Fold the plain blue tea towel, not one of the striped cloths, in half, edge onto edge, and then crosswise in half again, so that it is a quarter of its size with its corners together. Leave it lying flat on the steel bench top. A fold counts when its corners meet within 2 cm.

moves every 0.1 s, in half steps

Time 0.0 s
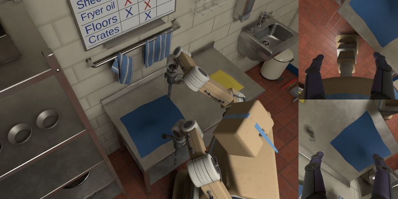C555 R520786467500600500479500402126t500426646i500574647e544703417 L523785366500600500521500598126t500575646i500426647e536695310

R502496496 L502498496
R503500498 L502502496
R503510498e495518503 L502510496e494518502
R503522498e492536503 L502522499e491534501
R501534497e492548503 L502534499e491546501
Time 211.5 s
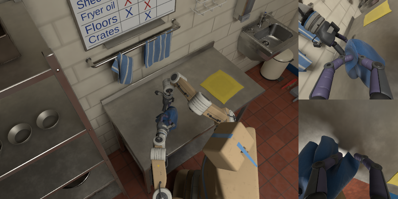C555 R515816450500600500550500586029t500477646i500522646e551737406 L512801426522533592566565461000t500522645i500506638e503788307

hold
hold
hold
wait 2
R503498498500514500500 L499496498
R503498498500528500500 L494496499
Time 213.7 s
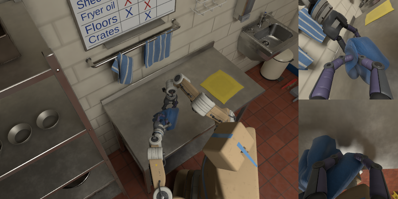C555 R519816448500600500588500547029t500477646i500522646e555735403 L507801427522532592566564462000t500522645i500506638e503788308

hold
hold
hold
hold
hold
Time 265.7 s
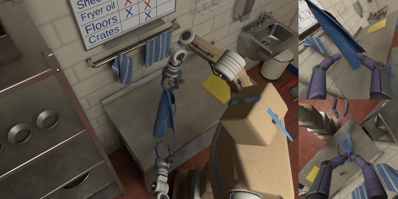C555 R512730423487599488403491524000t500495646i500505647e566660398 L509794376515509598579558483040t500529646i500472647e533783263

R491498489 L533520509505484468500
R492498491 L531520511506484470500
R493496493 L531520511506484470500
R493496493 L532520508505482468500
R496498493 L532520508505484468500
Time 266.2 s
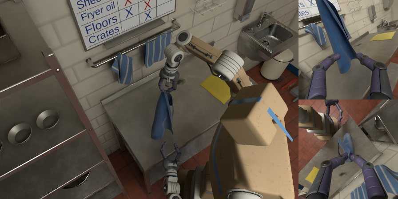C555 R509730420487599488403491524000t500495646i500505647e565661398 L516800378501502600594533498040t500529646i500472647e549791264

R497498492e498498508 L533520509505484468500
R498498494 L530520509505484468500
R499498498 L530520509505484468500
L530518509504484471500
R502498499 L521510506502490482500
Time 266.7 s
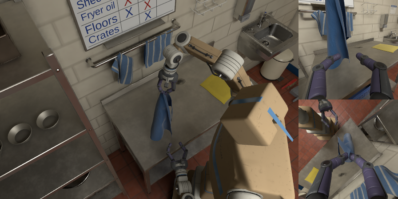C555 R508730419487599488403490524000t500495646i500505647e565661399 L524805381487500599599503513040t500529646i500472647e565795267

hold
hold
hold
hold
hold
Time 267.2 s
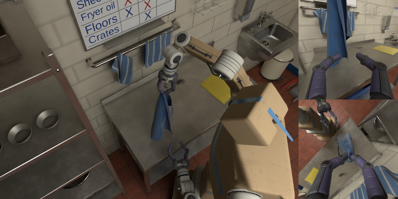C555 R507731419487598488403490524000t500495646i500505647e565661399 L524806381486500599599501514040t500529646i500472647e567795267

hold
hold
hold
hold
hold
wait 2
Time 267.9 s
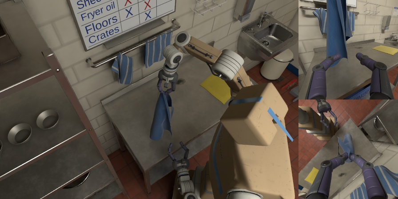C555 R508731419487598488403490524000t500495646i500505647e565661399 L524806381486500599599501514040t500529646i500472647e567795267

L508486519506498501500
L513476537511496502500
R503496501 L517470547514494503500
L518470546514494503500
L515470545516494502500
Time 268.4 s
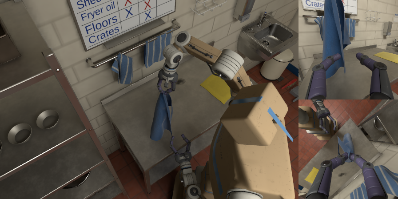C555 R508730419487598488403490524000t500495646i500505647e565661399 L528800391482489598598501518040t500529646i500472647e570796275

L514472543513496501500
L511476538508496502500
L508482533506498501500
L503488529
L500490529
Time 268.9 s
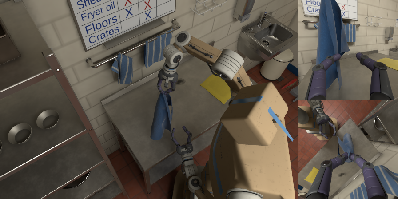C555 R507730419487598488403490524000t500495646i500505647e565661399 L529795401480483596598500520040t500529646i500472647e572795285

L500490529
L498492526
L492494517
L485494510
L480496506
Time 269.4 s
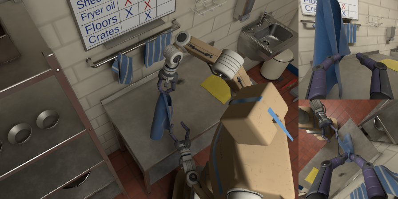C555 R508730420487598488403490524000t500495646i500505647e565661399 L526794407480483596598500520040t500529646i500472647e569794290

L477498506
L476498504
L476496504
L478496503e473496506
L479496504e472496504
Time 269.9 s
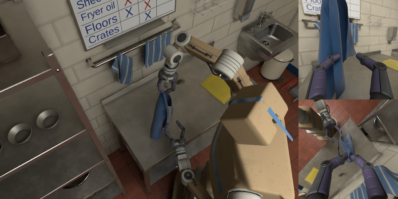C555 R507730420487598488403490524000t500495646i500505647e565661399 L520794408480483597598500520040t500529646i500472647e563794293

L487496502e481496503
Le492498503
hold
hold
hold
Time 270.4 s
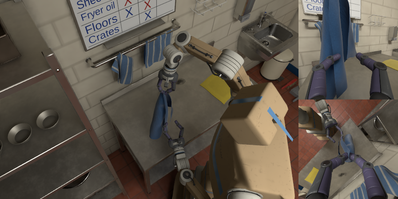C555 R508730420487598488403490524000t500495646i500505647e565660399 L518794409480483597598500520040t500529646i500472647e561793293

hold
L502498496
hold
hold
L501498497
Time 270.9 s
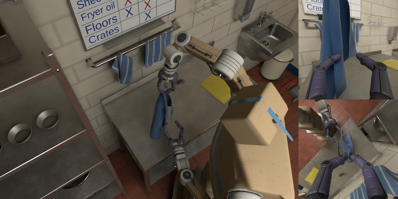C555 R507730420487598488403490524000t500495646i500505647e565661399 L518794408480483596598500520040t500529646i500472647e561793293

hold
hold
hold
hold
hold
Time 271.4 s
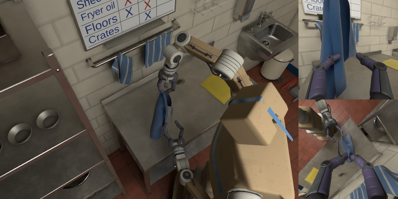C555 R507730420487598488403490524000t500495646i500505647e565661399 L518794408480483596598500520040t500529646i500472647e561793293

hold
hold
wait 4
Le482498491
Le463496481
Le454494478
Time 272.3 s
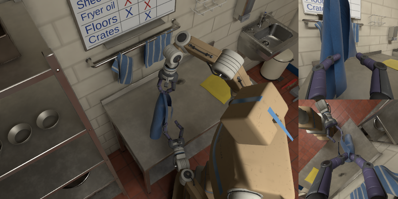C555 R508730420487598488403490524000t500495646i500505647e565660399 L518794408480483597598500520040t500529646i500472647e557793291

Le452492482
L503496498e450490485
Le451486492
L502498503e462486501
L504496514e481490515
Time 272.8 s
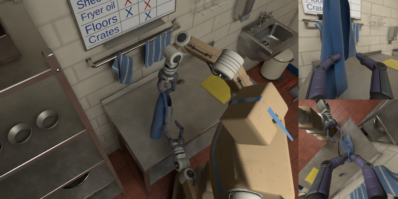C555 R507730419487598488403490524000t500495646i500505647e565660399 L518794409480483597598500520040t500529646i500472647e546790287

L506494523e495496525
L505494526501498502500e501496531
L505494526
L505494526
L503494519
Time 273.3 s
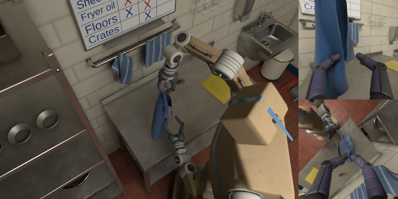C555 R508730420487598488403490524000t500495646i500505647e565660399 L519793416479482596598501521040t500529646i500472647e546789294

hold
hold
L502498496502500499500
hold
hold
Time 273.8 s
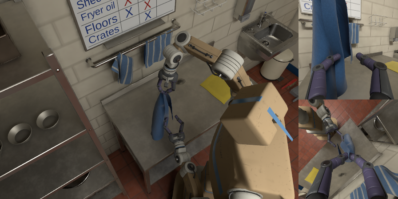C555 R507730420487598488403490524000t500495646i500505647e565660399 L519793417479482596598500521040t500529646i500472647e546789296

hold
L503496501t500496500i500504500
Lt500494500i500505500
L503498498497500499500i500505500
Lt500494500i500505500
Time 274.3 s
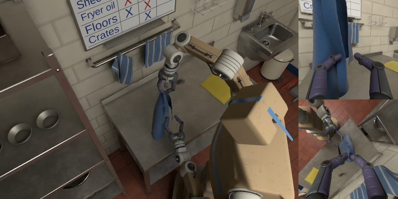C555 R507730420487598488403490524000t500495646i500505647e565660399 L519793417479483596598500521029t500523646i500477647e546788296

L502498496500500500500t500494500i500505500
L502496499t500494500i500505500
L502496499t500494500i500505500
Lt500495500i500505500
Lt500494500i500505500
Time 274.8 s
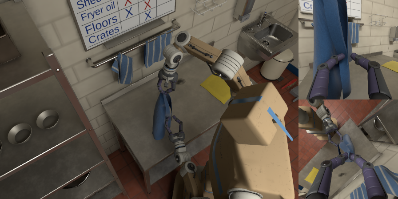C555 R507730420487598488403490524000t500495646i500505647e565660399 L519793417479483596598500521013t500514646i500484647e546788296

Lt500494500i500505500
Lt500494500i500505500
Lt500494500i500505500
Lt500494500i500505500
Lt500494500i500505500
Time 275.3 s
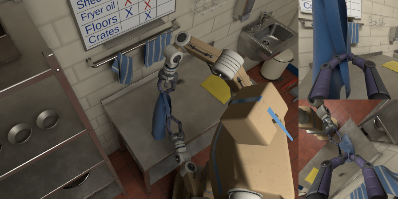C555 R507730420487598488403490524000t500495646i500505647e565660399 L519793417479483596598500521000t500506647i500490647e546789296

Li500506499
Lt500495499i500507499
Lt500496498i500503498
Lt500485492i500519490
Lt500475485i500533480
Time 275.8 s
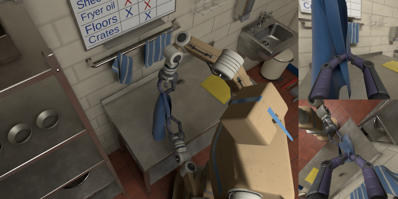C555 R507730420487598488403490524000t500495646i500505647e565660399 L519793417479483596598500521000t500503647i500491647e546789296

Lt500470480i500541471
Lt500472481i500540472
hold
hold
hold
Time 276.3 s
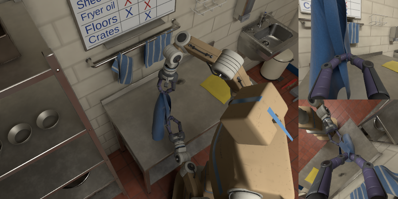C555 R507730420487598488403490524000t500495646i500505647e565660399 L519793417479483596598500521000t500502646i500492647e546788296

hold
hold
hold
hold
hold
hold
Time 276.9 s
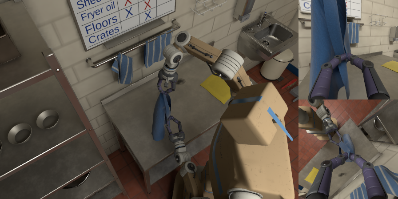C555 R507730420487598488403490524000t500495646i500505647e565660399 L519793417479483596598500521000t500502646i500492647e546788296

hold
hold
hold
hold
R506498501499512498500 L502492492497502499500
R509500503495526496500 L501486487493506500500
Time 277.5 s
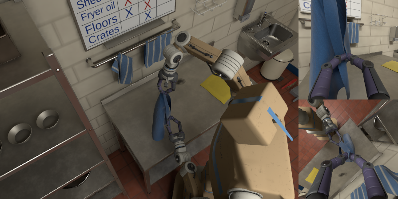C555 R508730420487599488404491527000t500495646i500505647e565660399 L519793417480483596598500521000t500502646i500492647e546789295

R512500507495532496500 L500484486491506501500
R512500507495534496500 L499484484492506503500
R513500508495532496500 L502484484491506501500
R514500507495532496500 L502482484491506501500
R514500507495532496500 L501482483493506500500
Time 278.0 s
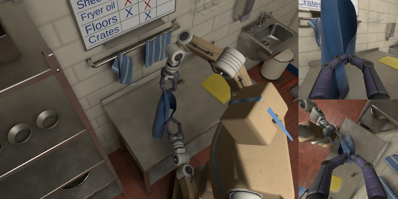C555 R510731422487598487416497555000t500495646i500505647e566659400 L519789413485491598599502515000t500502646i500492647e540787289

R514500510496532493500 L501482483493506500500
R514500510496534493500 L501480483491506501500
R514502510495532496500e508494512 L501480483491506501500
R517502511495532496500 L501478483492506503500
R517500511497532495500 L501478483492506503500
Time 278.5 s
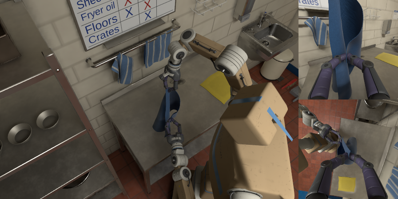C555 R513732425488598485436503577000t500495646i500505647e569658402 L519785409490499599599504510000t500502646i500492647e534785283

R515502512496532493500 L502478482491506501500
R515502512494532494500 L501480483493506500500
R516502513495532496500e492502503 L501480483493506500500e468478485
R518500512497532495500e492504498 L501478483491506501500e467476486
R517500511496532493500 L502478482491506501500
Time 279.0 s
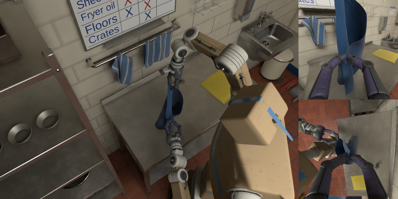C555 R517733429488598485462510592000t500495646i500505647e569658403 L519780405495506600600505505000t500502646i500491647e527781279

R518502512496532493500 L501476483491506501500
R519502514497532495500 L502476484491508501500
R519502514497532495500 L502476484491508501500
R518502512494532494500 L502476484493506500500
R516502513494532494500e491504508 L502476484493506500500
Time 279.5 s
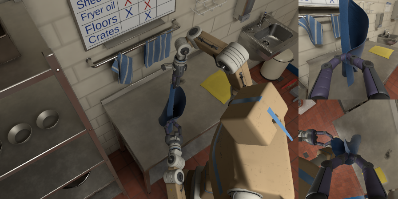C555 R521734433488598483491516598000t500495646i500505647e570657404 L519775401501514599600506499000t500502646i500491647e521775276

R517502515496532493500e490504507 L502474484491506501500
R519502514496532493500 L500476486491506501500
R519502514496532493500 L501476487491506501500
R519502514496532493500 L503476486491506501500
R519502514496532493500 L503474486491506501500
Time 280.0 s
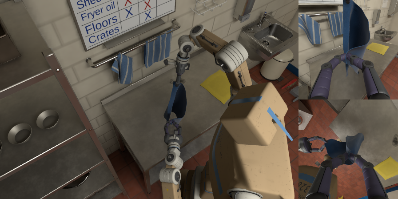C555 R525736437489598482521520596000t500495646i500505647e570657406 L519769397505522597600506493000t500502646i500491647e514768275

R519502514496532493500 L501476487491506501500
R517502515496532493500 L502476489493506500500
R519502514496532493500e488504508 L502474489493506500500
R519502514496532493500e487506506 L501474490491506501500
R518502512496532493500 L499476488491506501500
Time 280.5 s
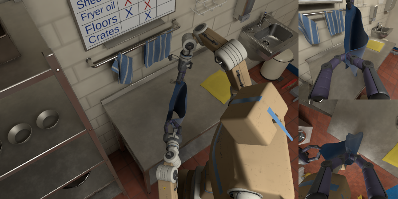C555 R529737441489598481549522584000t500495646i500505647e569657408 L518763395510529595599506488000t500502646i500491647e508759275

R518502512496532493500 L502476489491506501500
R519500514496532493500 L503476491491506501500
R519500514496532493500 L502476492491506501500
R519502514496532493500 L502476492491506501500
R516502513497532492500 L502476492491506501500
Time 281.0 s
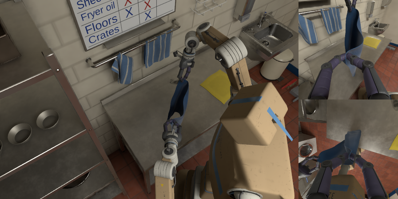C555 R534738445489597480573522565000t500495646i500505647e570656411 L518758393515537592598506482000t500502646i500491647e504750277

R516502513497532492500e486506512 L502478492491506501500
R516502513496532493500e486506512 L502478492491506501500
R517502511496530493500 L502478492491506501500
R518502512494532492500 L501476494491506501500
R518500512496532491500 L502476496491506501500
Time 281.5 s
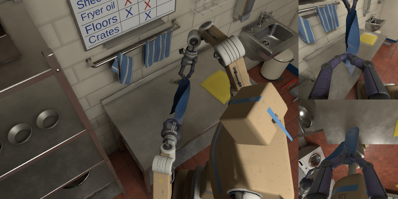C555 R537739449490597478590518540000t500495646i500505647e569657414 L518753391519544588597505477000t500502646i500491647e501741279

R515500512497532492500 L502478496491506501500
R514502510496532493500 L501480494493506500500e497480517
R516502509496530493500 L501480494493506500500e499488520
R516500509497532492500 L502480496491506501500e499484524
R516500509497532492500e488506511 L502480496491506501500e498478523
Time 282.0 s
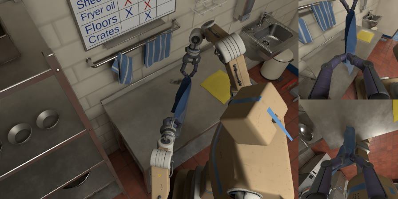C555 R541740453490597478599513511000t500495646i500505647e570656417 L518748390523551583596503471000t500501646i500491647e500735284

R514500510494532492500e486508514 L502482496491506501500
R513500508494530492500e494504516 L502484496491506501500
R512500507497530492500e502500513 L503482498491506501500
R513500506497532492500 L502482496491506501500
R513500506496532491500 L502482496493504500500
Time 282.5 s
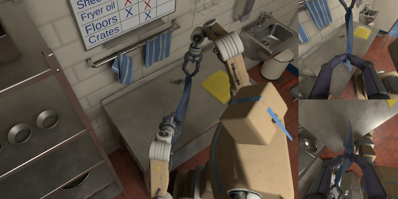C555 R544741456490597477598506482000t500495646i500505647e569657419 L518744390527558577594502466000t500501646i500491647e499727288

R512500507496532491500 L502484496493504500500
R509500506497530492500 L502486496493506500500
R507498503498518497500
R505498497499506498500 L503496498
hold
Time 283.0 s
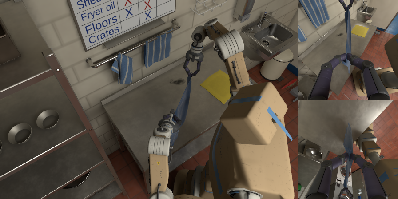C555 R545742458491597476593500463000t500495646i500505647e570657421 L518742390530561573593500462000t500501646i500491647e500722291

L502496496
hold
hold
hold
R502496496
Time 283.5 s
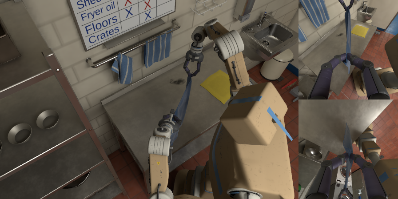C555 R545742457491597476593499463000t500495646i500505647e570657421 L518742390530561573593500462000t500501646i500491647e500722291

hold
hold
hold
hold
hold
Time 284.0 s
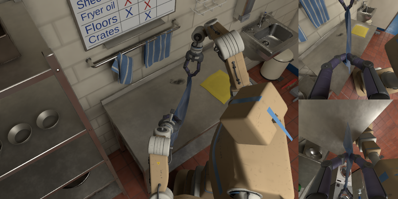C555 R545742457491597476593500463000t500495646i500505647e570657421 L518742390530561573593500462000t500501646i500491647e500722291

hold
hold
hold
hold
hold
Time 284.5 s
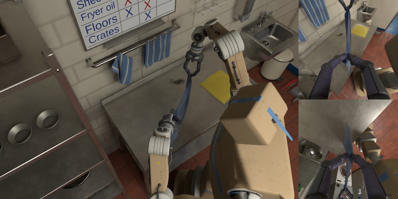C555 R545742457491597476593500463000t500495646i500505647e570657421 L518742390530561573593500462000t500501646i500491647e500722291

hold
hold
hold
hold
hold
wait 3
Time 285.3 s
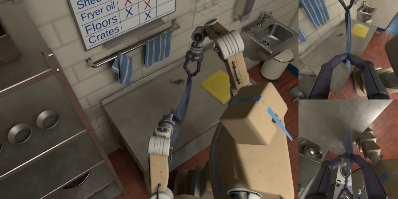C555 R545742457491597476593500463000t500495646i500505647e570657421 L518742390530561573593500462000t500501646i500491647e500722291

R497516507500498500500 L503518501498498501500
R494534516500496500500 L502538506498494501500
R487540520501494502500 L499546510500494500500
R484538520 L494544509500494500500
R482538517501496502500 L486540507
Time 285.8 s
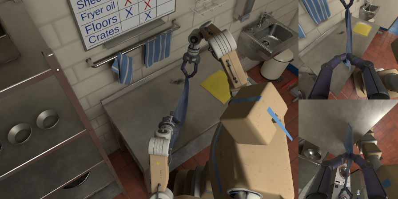C555 R542750462491597476594500466000t500495646i500505647e564661427 L517751393527562574594500466000t500502646i500491647e500728291

R477536513 L477536506501496502500
R467536512 L469538508501498504500
R463536513503500505500 L462538511502498506500
R458538513507500510500 L457542512503496512500
R456542513511502512500 L454544511506494516500
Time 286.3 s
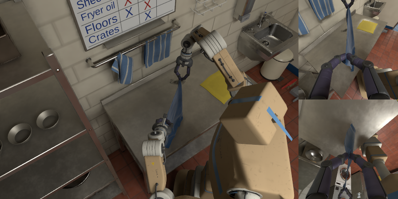C555 R533761466489597477595503467000t500495646i500505647e557667433 L508763396522562575595505468000t500502646i500491647e501733292

R454544511514502517500 L453546509508492519500
R452548510516502521500e472524502 L450548512508492523500
R453548512517502522500 L451548513508492523500
R451550513517502522500 L451550513508492523500
R451552513519502521500i500460470 L451552513508492523500
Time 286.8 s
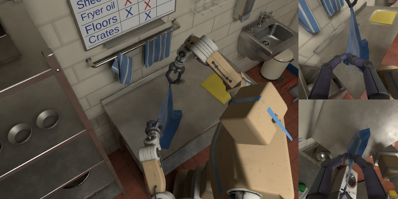C555 R519775471472596490592523468000t500495645i500505647e549674434 L494776401506559580594524475000t500502646i500491647e502741292

R451552513519502521500 L451552513508492523500
R450552512517504522500 L451552513510492522500
R451550513514504522500e457560497 L453550512510492522500
R451552513514504522500e449576488 L453552512511494524500
R451552513516504521500e449586481 L452552515511494524500
